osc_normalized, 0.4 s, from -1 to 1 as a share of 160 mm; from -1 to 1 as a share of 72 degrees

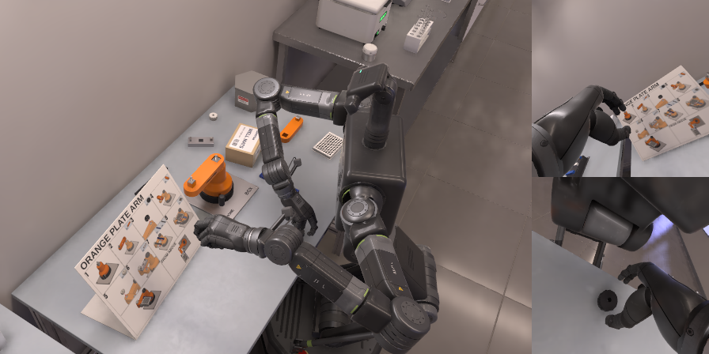R 175 29 59, 0 0 -100, -89 46 0, 75, tips 15 2 124, 24 92 125, 6 92 125, -10 41 66, -22 39 59. L 399 370 372, 51 -14 -85, -82 22 -53, 30, tips 15 -24 124, 24 -69 126, 6 -69 125, -10 -40 66, -22 -40 59. Base. Camera 222 1128 1423, 5 -69 -73, -99 -14 7

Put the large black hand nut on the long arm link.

[0.003, 0.000, -0.009, 0.000, 0.000, 0.000, -0.57, 0.000, 0.000, 0.000, 0.000, 0.000, 0.000, 0.000, 0.000, 0.000, 0.000, 0.000, 0.000, 0.000, 0.000, 0.000, 0.000, 0.000, 0.000, 0.000, 0.000, 0.000, 0.38, 0.000, 0.000, 0.000, 0.000, 0.000, 0.000, 0.000, 0.000, 0.000, 0.000, 0.000, 0.000, 0.000, 0.000, 0.000, 0.000, 0.000, 0.000]
